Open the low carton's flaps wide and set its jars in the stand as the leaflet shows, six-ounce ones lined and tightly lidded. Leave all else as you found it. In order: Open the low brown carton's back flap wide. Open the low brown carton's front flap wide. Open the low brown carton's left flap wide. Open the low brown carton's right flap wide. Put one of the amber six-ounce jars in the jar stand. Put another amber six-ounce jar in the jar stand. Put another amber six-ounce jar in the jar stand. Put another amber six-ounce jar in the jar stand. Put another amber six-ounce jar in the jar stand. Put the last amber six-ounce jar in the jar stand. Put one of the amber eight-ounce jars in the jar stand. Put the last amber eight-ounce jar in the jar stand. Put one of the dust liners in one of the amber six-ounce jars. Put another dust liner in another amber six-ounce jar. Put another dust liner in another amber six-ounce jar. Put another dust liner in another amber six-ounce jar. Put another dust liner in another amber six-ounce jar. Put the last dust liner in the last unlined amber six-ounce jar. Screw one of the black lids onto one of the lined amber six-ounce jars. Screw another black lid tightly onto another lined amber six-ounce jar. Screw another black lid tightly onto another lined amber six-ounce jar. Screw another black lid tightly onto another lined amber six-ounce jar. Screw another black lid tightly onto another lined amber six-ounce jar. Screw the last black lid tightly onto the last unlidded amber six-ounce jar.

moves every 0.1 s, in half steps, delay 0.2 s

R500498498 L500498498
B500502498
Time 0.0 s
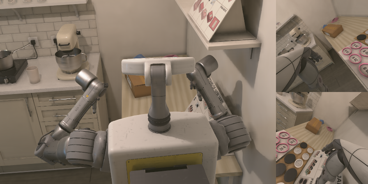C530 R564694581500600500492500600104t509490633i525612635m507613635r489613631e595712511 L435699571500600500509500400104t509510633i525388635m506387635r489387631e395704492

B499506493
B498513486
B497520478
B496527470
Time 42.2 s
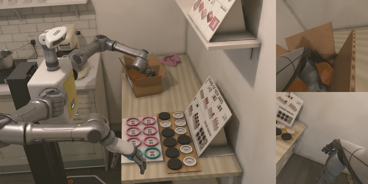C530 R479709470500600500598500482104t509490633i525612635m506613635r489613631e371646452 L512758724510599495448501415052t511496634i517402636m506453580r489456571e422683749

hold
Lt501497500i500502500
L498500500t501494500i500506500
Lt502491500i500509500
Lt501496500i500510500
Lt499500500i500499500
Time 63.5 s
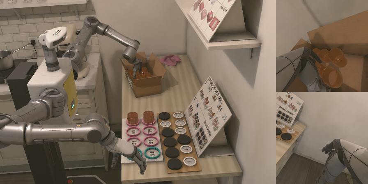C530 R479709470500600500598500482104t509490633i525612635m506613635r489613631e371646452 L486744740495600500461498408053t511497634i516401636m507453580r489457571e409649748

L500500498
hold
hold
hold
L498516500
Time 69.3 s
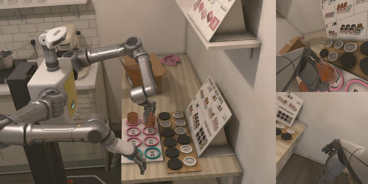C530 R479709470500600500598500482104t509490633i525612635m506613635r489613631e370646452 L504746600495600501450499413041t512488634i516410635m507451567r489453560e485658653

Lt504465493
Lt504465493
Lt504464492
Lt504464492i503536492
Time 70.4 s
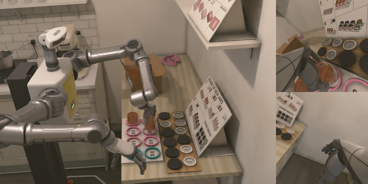C530 R479709470500600500598500482104t509490633i525612635m506613635r489613631e370646452 L504749601495600501450498413041t512488634i516410635m507451567r489453560e485659654

L494514502498500502500t504464493
L494522502t504464493
L498524502t504464493
L498524502t504464493
L498522502t504463492i504536492
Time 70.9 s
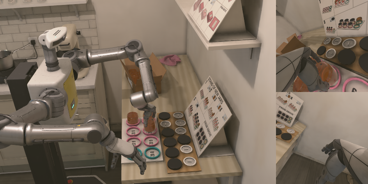C530 R479709470500600500598500482104t509490633i525612635m506613635r489613631e370646452 L503752601494600500450497413041t512488634i516410635m507451567r489453560e486662653

L498518502t504463492i504537492
Lt504462492
Lt504462492
Lt504462491
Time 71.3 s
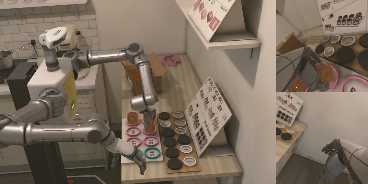C530 R479709470500600500598500482104t509490633i525612635m506613635r489613631e370646452 L503756601494600500450497413041t512488634i517410635m507451567r489453560e486664653

Lt504462491
Lt501480498i501520498
Lt500500501i500501500
Lt500501500i500499500
hold
Lt500500499i500499500
hold
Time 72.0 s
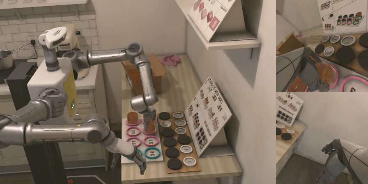C530 R479709470500600500598500482104t509490633i525612635m506613635r489613631e371646452 L503757601494600500450497413045t512490634i516408635m507451567r489453560e486665653

Lt499504500i500496500m500500501
Lt499508500i500492500m500501506r500502505
Lt499507500i500494500
Lt500503500i500498500m500500506r500501506
L498486502m500500506r500501506
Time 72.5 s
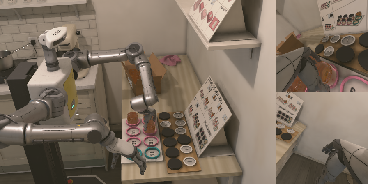C530 R479709470500600500598500482104t509490633i525612635m506613635r489613631e370646452 L503757601494600500450497413054t511497634i516400635m507452572r489455564e486665653

L498464502m500500506r500501505
L497444520m500501504
L496432554r500501502
L497432588500500498500
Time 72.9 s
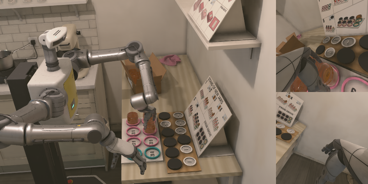C530 R479709470500600500598500482104t509490633i525612635m506613635r489613631e370646452 L503752601494600500450497413055t511498634i516401635m507453579r489456570e486663653

L498444612m500500501
L499454626500498498500
L499456630
L497456628502498498500e454456612
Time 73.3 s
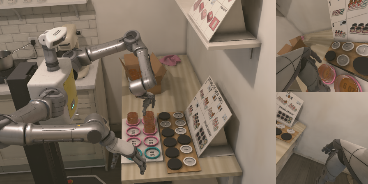C530 R479709470500600500598500482104t509490633i525612635m506613635r489613631e370646452 L503739623496600499450497413054t511498634i516401635m507453580r489457571e481650676

L497456628502498498500
L497456626502498498500
L499456628
L497458630502498498500
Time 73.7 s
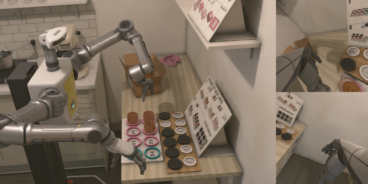C530 R479709470500600500598500482104t509490633i525612635m506613635r489613631e370646452 L503730648498600499451498413054t511498634i516401635m507453580r489457571e470641700

L497460630
L497466630500500498500e407486592
L497476630500498496500
L497486632
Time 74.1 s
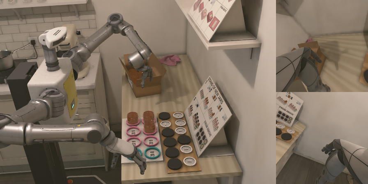C530 R479709470500600500598500482104t509490633i525612635m506613635r489613631e370646452 L503722675499600499451499413054t511498634i516401635m507453580r489457571e451638722

L497494634502498496500
L497500634
L497504634
L497512632502498496500
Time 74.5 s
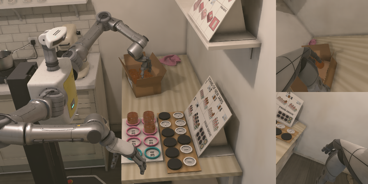C530 R479709470500600500598500482104t509490633i525612635m506613635r489613631e371646452 L502720702501600499452500412054t511498634i516401635m507453580r489457571e431640738

L497522630e431518533
L497530628500498496500e441516524
L499532628
L499534628
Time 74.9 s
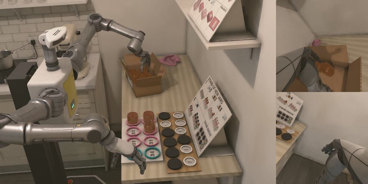C530 R479709470500600500598500482104t509490633i525612635m506613635r489613631e371646452 L502724726502600500453501412054t511498634i516401635m507453580r489457571e418644744

L499534628502500496500
L499540622
L498548610
L499554580500498496500
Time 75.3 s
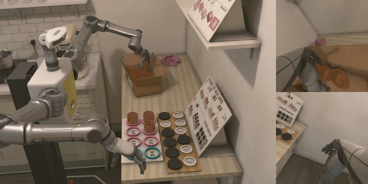C530 R479709470500600500598500482104t509490633i525612635m506613635r489613631e371646452 L501732756503600500453501412054t511498634i516401635m507453580r489457571e408648748

L500556540
L500542508
L500520496
hold
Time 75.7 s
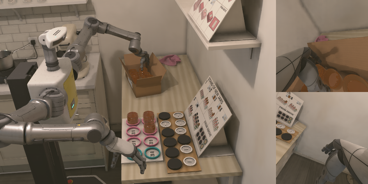C530 R479709471500600500598500482104t509490633i525612635m506613635r489613631e371646452 L501743767504600499453501411054t511497634i516401635m507453580r489457571e410651748

hold
hold
hold
hold
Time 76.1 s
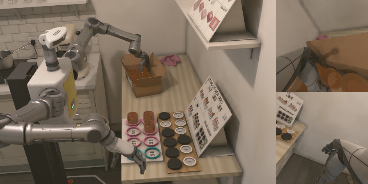C530 R479709470500600500598500482104t509490633i525612635m506613635r489613631e371646452 L501744767505600500454502411054t511497634i516401635m507453580r489457571e410651748

L502498496
hold
hold
hold
L498518498e516496495
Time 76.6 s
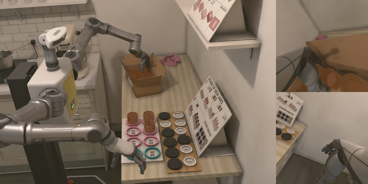C530 R479709470500600500598500482104t509490633i525612635m506613635r489613631e371646452 L502744766505600500454502411054t511497634i516401635m507453580r489457571e411651748

L498536498
L500548498
L498550500
L498546500
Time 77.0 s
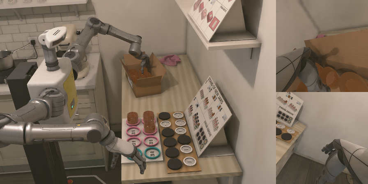C530 R479709470500600500598500482104t509490633i525612635m506613635r489613631e371646452 L502748766505600500454502411054t511497634i516401635m507453580r489457571e413651748

L498538500
L498522500
hold
L498498498
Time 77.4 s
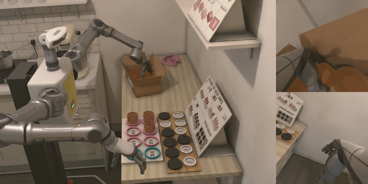C530 R479709470500600500598500482104t509490633i525612635m506613635r489613631e371646452 L502757766505600500454502411054t511497634i516401635m507453580r489457571e418654747

hold
Lt500498500i500502500
Lt501495500i500505500
Lt502491500i500508500
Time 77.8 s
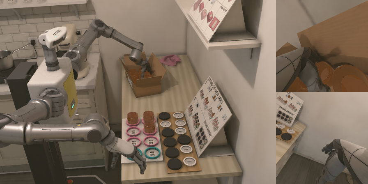C530 R479709470500600500598500482104t509490633i525612635m506613635r489613631e371646452 L502759766505600500454502411054t511497634i516401635m507453580r489457571e419655747

Lt502490500i500510500
Lt500496500i500504500
Lt501485499i501515499m500500497r500499498
Lt502471496i503529496r500500497
Lt503462493i504537493m500500496r500500497
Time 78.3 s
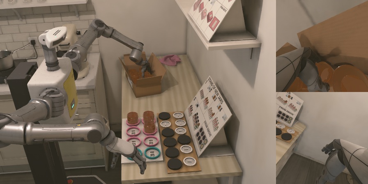C530 R479709470500600500598500482104t509490633i525612635m506613635r489613631e371646452 L502759766505600500454502411043t512490634i516409635m507453580r489457571e419655747

L498494500t503463493i503536493m500500497r500500497
L498474500t503461491i502537491m500500497r500500497
L498446500t503461491m500500497r500500497
L498416500t503461491m500500497r500500497
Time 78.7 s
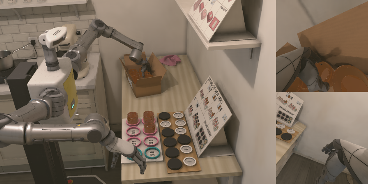C530 R479709470500600500598500482104t509490633i525612635m506613635r489613631e371646452 L502757766505600500454502411041t512489634i517410636m507453575r489456567e418654747

L496398496t503461491m500500497r500499497
L495392486t503461491m500500497r500499497
L495394468t503461491m500500497r500499497
L489414430t503462491m500499497r500499498
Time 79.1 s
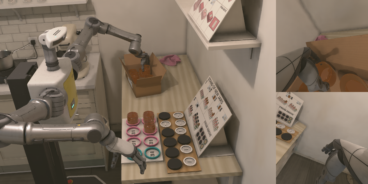C530 R479709470500600500598500482104t509490633i525612635m506613635r489613631e371646452 L502738765505600500454502411040t512488634i517410635m507453571r489456563e408650748

L484434393t503462492
L479448373500502502500t503462492m500499498r500498499
L479452367t503462492e518480491
L479454367t503463492i503536492
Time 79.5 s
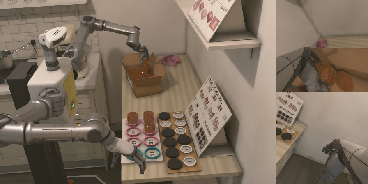C530 R479709470500600500598500482104t509490633i525612635m506613635r489613631e371646452 L499723746506600500453503412041t512489634i517410635m507452568r489454561e404647748

L479456367t503463492
L479460367t503463492
L479466365498502502500t503463492
L479478363t503463492i504535492e581466461
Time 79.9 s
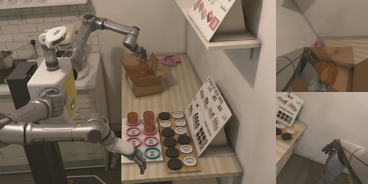C530 R479709470500600500598500482104t509490633i525612635m506613635r489613631e371646452 L495714719506600500453503412041t512489634i516410635m507452567r489453560e411643746

L479490361t503464493e596462448
L479496359t503464493i504535493e608464436
L477502359500502502500t502463492e613468424
L477510361t503463492i503536492e617474412
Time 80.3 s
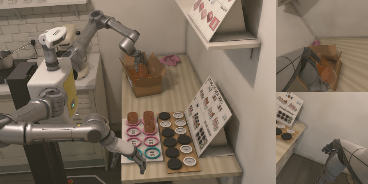C530 R479709470500600500598500482104t509490633i525612635m506613635r489613631e371646452 L492711694506600500452502412041t512489634i517410635m507452567r489453560e424638740

L477516361t503462492i502537492e620482397
L477524361t503461491i502537491e620490385
L477528363498502502500t503461491e611498374
L479530363t503462492e601506366
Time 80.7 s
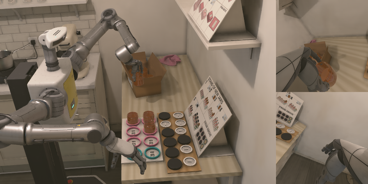C530 R479709470500600500598500482104t509490633i525612635m506613635r489613631e371646452 L488713666505600501452503413041t512488634i517410636m507452567r489453560e447632722

L477530365t503462492e589514361
L477532365t503463492i503536492e577522355
L477532365498502500500t503463492e560520350
L477530365t503463492e538502342
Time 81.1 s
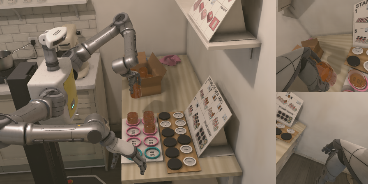C530 R479709470500600500598500482104t509490633i525612635m506613635r489613631e371646452 L484720634505600501451503413041t512489634i516410635m507452567r489453560e472633687

L475532367t503463492e524504345
L478546383t503463492i504535492e519526363
L482564405496502500500t503464492e518552387
L490582442t502464493
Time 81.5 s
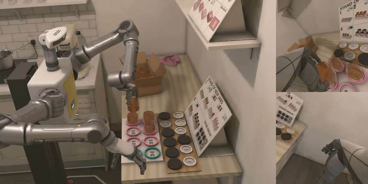C530 R479709470500600500598500482104t509490633i525612635m506613635r489613631e371646452 L480727608505600501451503413041t512489634i517410635m507452567r489453560e479636656

L495592476t502463492
L496584496t503463492i502536492
L496566500t503462492
L496536502t503462492
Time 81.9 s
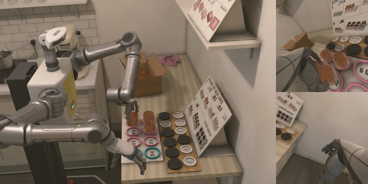C530 R479709470500600500598500482104t509490633i525612635m506613635r489613631e371646452 L479742600505600500450502413041t512488634i518410636m507452567r489453560e481645646

Lt503463492
L496500502t503463492
Lt503463492
Lt503463492
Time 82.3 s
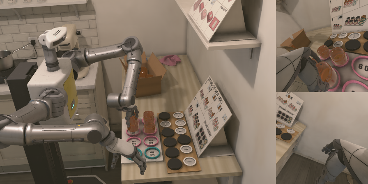C530 R479709470500600500598500482104t509490633i525612635m506613635r489613631e370646452 L479749600505600499450502414041t512489634i517410635m507452567r489453560e483652644

Lt503463492i503535492
Lt503463492
L496498504t503463492
Lt503464492
Lt503464493
Lt503464493
Lt503464493i503535493
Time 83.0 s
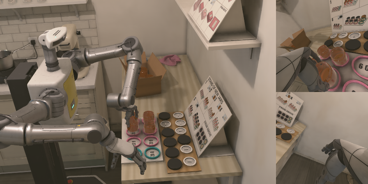C530 R479709470500600500598500482104t509490633i525612635m506613635r489613631e371646452 L479749600505600499450502414041t512489634i517410635m507452567r489453560e483652644

L498506502t503463492
L500516504t503463492i503535492
L500522504t503462492i503536492
L500524502t503462492i503537492
L498524502t503462492
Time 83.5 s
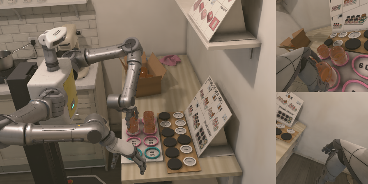C530 R479709470500600500598500482104t509490633i525612635m506613635r489613631e371646452 L479751600505600499450502414041t512488634i517410635m507452567r489453560e483653644

L498524502t503462492
L498516502t503462492
Lt503462492
L498502502t503462492
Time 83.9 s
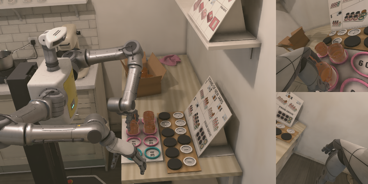C530 R479709470500600500598500482104t509490633i525612635m506613635r489613631e371646452 L479757600505600499450502413041t512488634i517410635m507452567r489453560e484658642

Lt503462492
Lt503462492
Lt501480498i501519498
Lt500499500i500501500
Lt500501500i500499500
hold
Lt500501500i501500500
Li500499500
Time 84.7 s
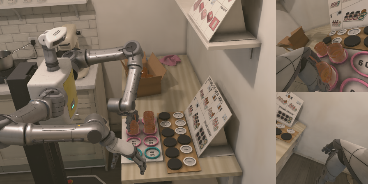C530 R479709470500600500598500482104t509490633i525612635m506613635r489613631e371646452 L479757600505600499450502414045t512491634i517408635m507452567r489453560e484658642

Lt499504500i500496500m500500501
Lt499508500i500492500m500501506r500502505
Lt499506500i500494500m500502508
Lt500502500m500502508r500501506
L498486502m500500506r500501506
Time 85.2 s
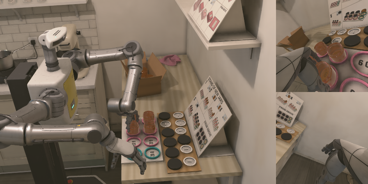C530 R479709470500600500598500482104t509490633i525612635m506613635r489613631e371646452 L479757600505600499450502414053t511497634i517402635m507453571r489455563e484658642

L498462502m500499504r500501505
L499440522m500499503r500501504
L504430556
L508432594500498500500i499500500
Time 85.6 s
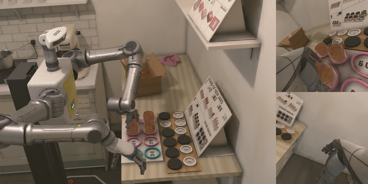C530 R479709470500600500598500482104t509490633i525612635m506613635r489613631e371646452 L479752600505600499450502414054t511497634i517401635m507453579r489456570e483653645

L510442618
L511450630
L511454632e463450633
L511454632502498500500e449452634
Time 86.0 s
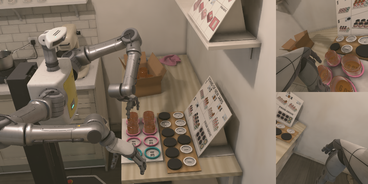C530 R479709470500600500598500482104t509490633i525612635m506613635r489613631e371646452 L481739620505600498450501413054t511497634i516401635m507453580r489456571e480641669

L511452632e435456637
L511452632e421462639
L511452634502498500500
L511458634
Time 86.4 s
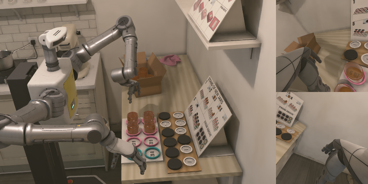C530 R479709470500600500598500482104t509490633i525612635m506613635r489613631e370646452 L483730646505600499451501413054t511497634i516401635m507453580r489456571e466631698

L513464636
L513474638502498500500
L511484640e382518601
L511494640e385524584
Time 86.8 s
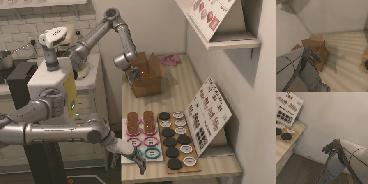C530 R479709470500600500598500482104t509490633i525612635m506613635r489613631e371646452 L486722674505600499451501413054t511497634i516401635m507453580r489456571e442631726

L513498640502498498500
L513504640
L513510640
L511516640502498500500
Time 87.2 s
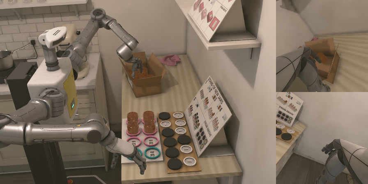C530 R479709470500600500598500482104t509490633i525612635m506613635r489613631e371646452 L488721698505600499452501412054t511497634i516401635m507453580r489456571e424635738

L511520640
L513524640502498498500
L513524640
L513524638
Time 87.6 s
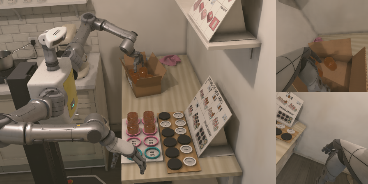C530 R479709470500600500598500482104t509490633i525612635m506613635r489613631e371646452 L491724730504600499453501412054t511497634i516401635m507453580r489456571e403645748

L511524638
L511524636502498498500
L513524638
L513528632
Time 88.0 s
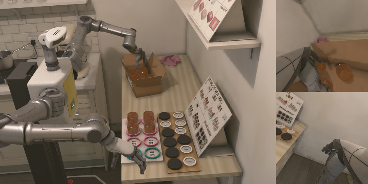C530 R479709470500600500598500482104t509490633i525612635m506613635r489613631e371646452 L493730758504600499453501412054t511497634i516401635m507453580r489456571e398648749

L511536624
L508546594
L504552548
L501544514
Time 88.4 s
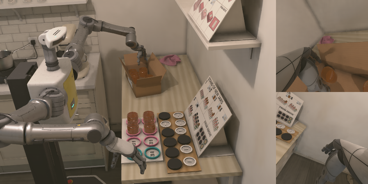C530 R479709470500600500598500482104t509490633i525612635m506613635r489613631e371646452 L496737784504600499454501411054t511497634i516401635m507453580r489456571e404650749

L500522500
hold
hold
L498498500
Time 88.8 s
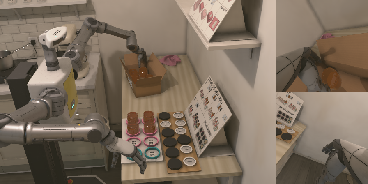C530 R479709471500600500598500482104t509490633i525612635m506613635r489613631e371646452 L496744788505600499454501411054t511497634i516401635m507453580r489456571e407651749

hold
hold
L500498498
hold
hold
